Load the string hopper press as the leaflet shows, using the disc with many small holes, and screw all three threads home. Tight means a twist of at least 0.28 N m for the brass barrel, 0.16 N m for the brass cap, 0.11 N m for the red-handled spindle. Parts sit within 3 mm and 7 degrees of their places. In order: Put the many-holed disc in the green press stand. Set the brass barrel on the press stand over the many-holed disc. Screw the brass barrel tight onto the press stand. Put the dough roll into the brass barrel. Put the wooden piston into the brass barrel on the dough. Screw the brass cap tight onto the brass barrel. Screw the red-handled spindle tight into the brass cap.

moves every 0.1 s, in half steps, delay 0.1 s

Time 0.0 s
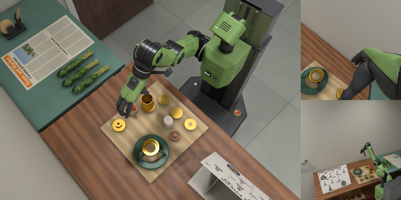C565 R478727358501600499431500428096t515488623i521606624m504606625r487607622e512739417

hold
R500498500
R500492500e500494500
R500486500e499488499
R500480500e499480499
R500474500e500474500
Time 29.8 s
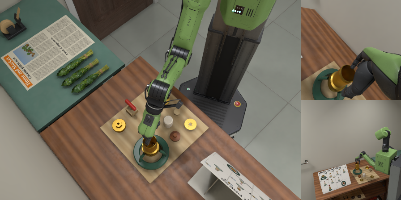C565 R491762340501600499449499414044t513505625i515582626m506545563r490542556e522750423

R474526511500510500500t501499500m500500506r500498506
R455518505502516499500m500500505r500499505
R481508528500512500500m500499505
R517508559500504500500t501500500i498506499
R544506556502492499500r500500501
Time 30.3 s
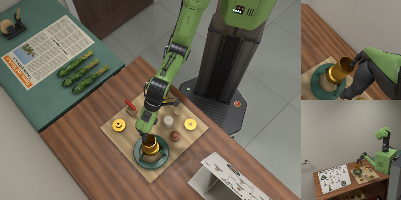C565 R488766346501600498443499418051t514501625i518589626m506544572r490540565e520752429

R558502531502482499500
R557500489502476499500i497493501
R545498452502476499500i497489502
R514496430i499487502
R482498426500498500500i502488502
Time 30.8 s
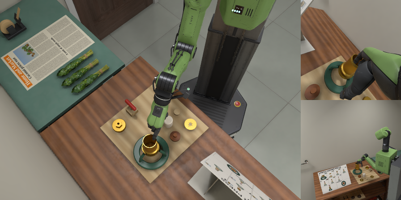C565 R499767348501600499455499410056t515501625i512600624m506544574r490540566e529755431

R455500447500508500500i503492501
R442500474500518500500
R446500512500522500500i502504500
R461500547500522500500i501510500
R491502570500514500500i500513499
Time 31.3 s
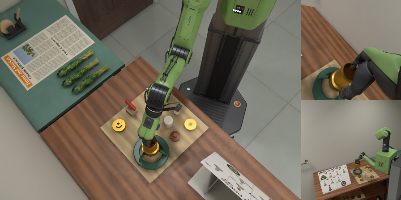C565 R488767339501600499447500415046t515501625i515580626m506544574r490540566e521750423

R521502577500504500500i498514499
R548500559500490500500i498511499
R562500529500480500500i498502499
R557502484500476500500i497495500
R541504448502478499500i497490502
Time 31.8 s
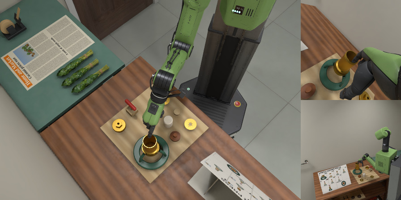C565 R495767353501600498449499414058t515501625i517604623m506544574r490540566e526756435

R509502426502486499500i499487503
R481500422502496499500i502489502
R454502445500508500500i504492501
R442504474500518500500
R446504512500522500500i503507500
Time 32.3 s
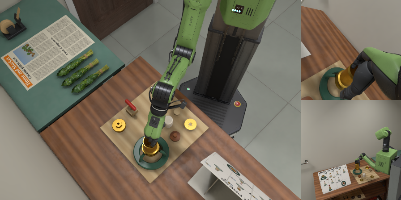C565 R493767338501600499454500411047t515501625i513582625m506544574r490540566e525751423

R461504547500522500500i501512500
R491502570500514500500i500515500
R520502575500504500500i499516499
R547502557500492500500i496512498
R562500529502480499500
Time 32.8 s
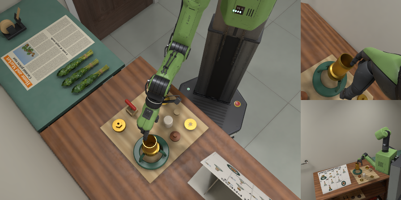C565 R489767349501600498443499418054t515501625i519596626m506544574r490540566e521754433

R558500486502476499500i496497500
R543502447502478499500i498492502
R510504423502486499500i500489502
R480504421500496500500i503489502
R456504444500508500500i504492501
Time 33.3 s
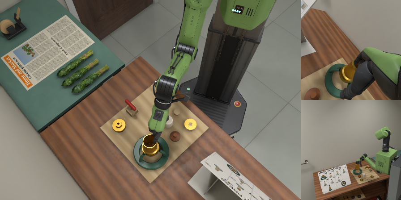C565 R498768344501600499456500410055t515501625i511597624m506544574r490540566e528754428

R442502474500518500500
R444502513500522500500i503508500
R456502545500522500500i502512500
R485504568500514500500i500515500
R518504576500504500500i499517499
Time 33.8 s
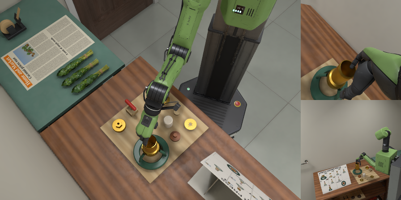C565 R487768342501600499444499417046t515501625i518581626m506544574r490540566e520751426

R546502560502490499500i498514498
R564500533502480499500i497505499
R560498485502476499500i496497500
R543500447502478499500i497492501
R510500423502486499500i498488502
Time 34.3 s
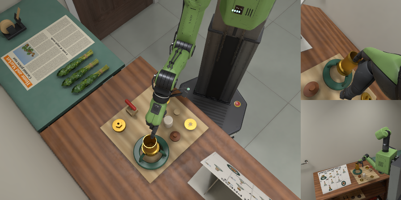C565 R497768351501600499452499412059t515501625i515605623m506544574r490540566e528756434

R479500423500498500500i501489502
R454500445500510500500i503493502
R444502475500516500500i503499501
R466502513500514500500i503506500
R491502545500510500500i502511499
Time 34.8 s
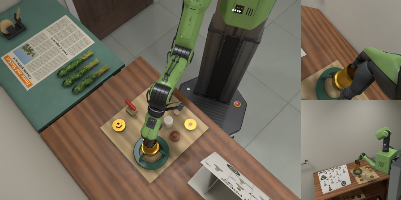C565 R491767338501600499451500413047t515501625i514582626m506544574r490540566e523750422

R500502540500506500500i501510499
R503500519i500504500
Ri499500500
hold
hold
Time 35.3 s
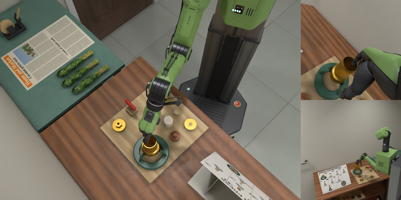C565 R490768345501600499447500415053t515501625i516593625m506544574r490540566e522753428

hold
R498498501
hold
hold
hold
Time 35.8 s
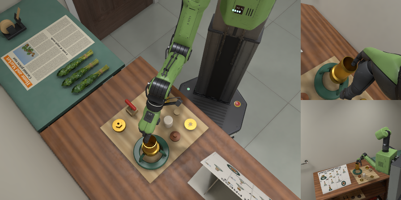C565 R490768344501600499447500415052t515501625i515592625m506544574r490540566e522753428

R479502499500506500500
R463502503500512500500
R484502531500510500500
R515504560500504500500i498507499
R543504554500492500500i497505499
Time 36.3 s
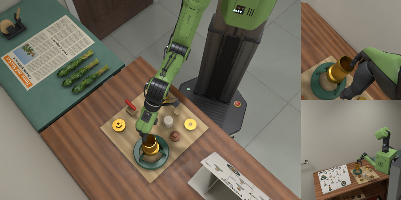C565 R487768346501600499443499418051t515501625i519589626m506544574r490540566e520753430

R560502530502482499500i496500500
R556500487502476499500i496494501
R544500450502478499500i496489502
R512500427500486500500i498487502
R480500425500496500500i502488502
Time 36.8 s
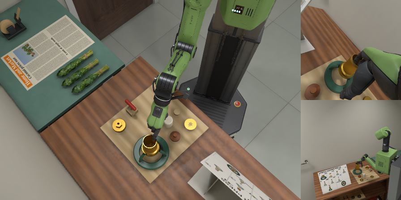C565 R498768348501600499455500411056t515501625i512599624m506544574r490540566e529755431

R455500447500508500500i502492501
R443500475500518500500i502500500
R446500512500522500500i502505500
R458500546498522501500i501510500
R488502569498514501500i500513500
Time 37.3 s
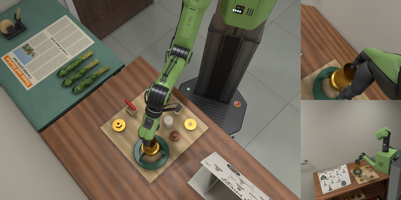C565 R489768338501600500449500414046t515501625i515579626m506544574r490540566e521750423

R518502576i498515499
R543502559502492499500i498512498
R558502531503482501500i497504499
R556500487502476499500i497496500
R543500451502478499500i497492501
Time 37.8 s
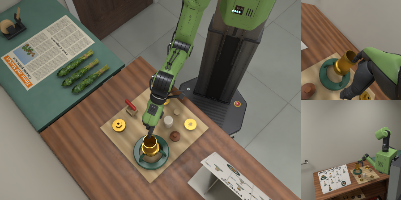C565 R495769352501600499448499414058t515501625i517603624m506544574r490540566e526756436

R510500427500486500500i499489502
R480502425500496500500i502489502
R455502447500508500500i503493502
R443500475500518500500
R464496514500516500500i502506500
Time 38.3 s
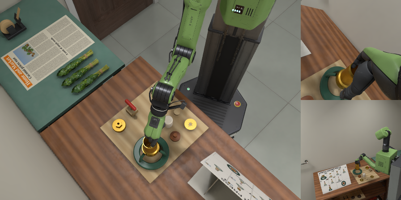C565 R494769339501600500454500411048t515501625i513584626m506544574r490540566e525751423

R492490542498510501500i501510499
R506480530498502501500i501509499
R510470497501494502500i500503500
R499478462503488505500
R484498446505482509500
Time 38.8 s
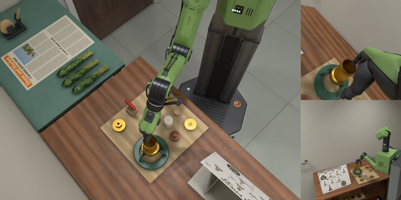C565 R491765343501600499449499414053t515501625i516593625m506544574r490540566e522752425

R483520457506480512500
R493532481506478512500
R501532497505478513500
R504524503503480514500
R503514501502486508500
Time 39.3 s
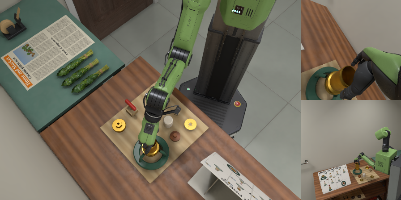C565 R488769334490599503465500406052t515501625i515592626m506544574r490540566e522749419

hold
R500502500500500500500
hold
Rt500503500i500498500
Ri500497500
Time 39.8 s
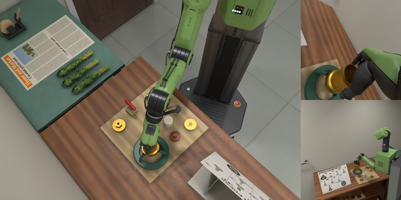C565 R488771335486599503471499404052t515501625i515592626m506544574r490540566e523749420

Rt500503500i500497500
Rt500503500i500497500
Rt500503500i500497500
Rt500503500i500497500
Rt500503500i500497500
Rt500503500i500497500
Rt500503500i500497500
Rt500503500i500497500
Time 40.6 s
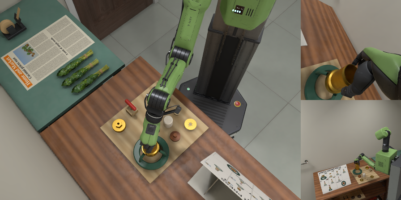C565 R488771335486599503471499404040t515509625i515584626m506544574r490540566e523749420

Rt500503500i500496500
Rt500503500
Rt500503500i500501500
Rt500503500
Rt500499500i500499500
R498498501498508496500t501510499i501488499m500500499r500501499
R494498501497516490500t501521497i502477497m500500497r500500497
R494498501496520488500t502528494i503471494
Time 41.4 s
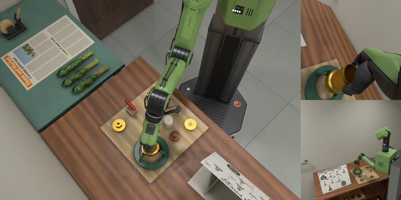C565 R488771335488599503467499405034t515514625i516582626m506544573r490540565e522749420

R495498503495522487500i502472494m500500497r500500497
R495498503494522488500t503530493i501471493m500500497r500500497
R495498503494520488500m500500497
R495498503494520488500t505529493m500500497r500500497
R493498504494522488500t506529493m500500497
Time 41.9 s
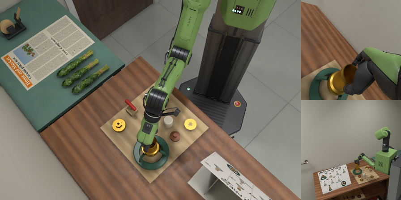C565 R488771335500600500450500413033t512515624i516580625m506544568r490540560e521749421

R491498505492522488500t507529493m500500497r500501497
R493498504493520490500
R493498504494516492500t509530493m500500497r500501498
R495498503495512494500
R495498503495510496500
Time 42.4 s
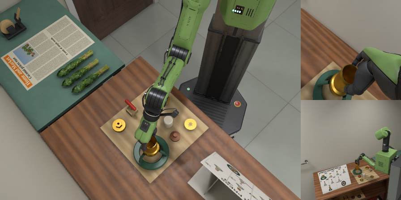C565 R487771335509599493437500422032t511515624i516580625m506544564r490541557e521750422

R495498503498508496500t511530493m500501499r500502499
R495498503498508496500
R495498503495510496500
R495498503495510496500
R495498503495510496500t512530493
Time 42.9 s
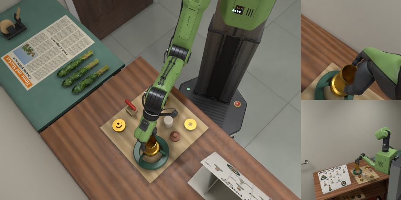C565 R487771335512599490433500426033t511515624i516580625m506545562r490543555e521750423

R495498503495510496500
R495498503496508497500
R493498504498508496500t514530493
R494498505497510495500
R494498505495510496500
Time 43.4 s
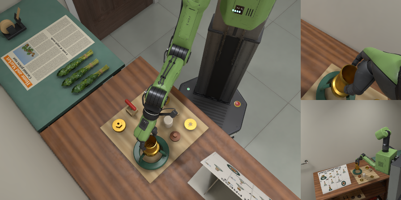C565 R487771335514598486429501430033t511515624i516580625m506545562r490543555e521751424

R500500500500500500500
hold
hold
R498500501500502500500
Rt514530493i502472494
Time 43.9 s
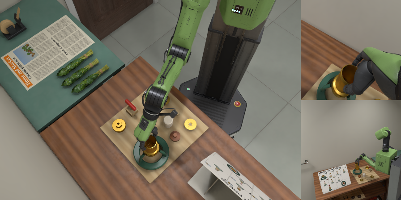C565 R487771335515598486429501430033t512515624i515580625m506545562r490543555e521751424

R498498501t512526495i502476496
R499492503498502501500t505511499i500490499
R499484503497500504500t499500500i500501500
R500470504496496506500t499498500i500501500
R503456510496494509500t499497500i500502500
R512458523499488512500t500496500i500503500
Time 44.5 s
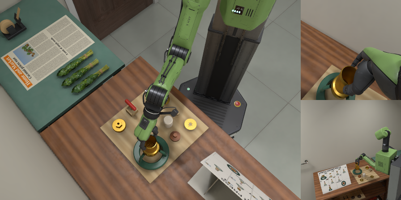C565 R488770335513598485429499429036t513513624i515582625m506545562r490543555e521751424

R521466537505482513500t501490500i500508500m500499504r500498504
R535484556509480513500t502492500i500506500m500498507r500497506
R546500573510480511500t502495500i500503500m500499509r500497507
R548524577507482510500t502499500r500499506
R543546570505484506500m500500504r500500504
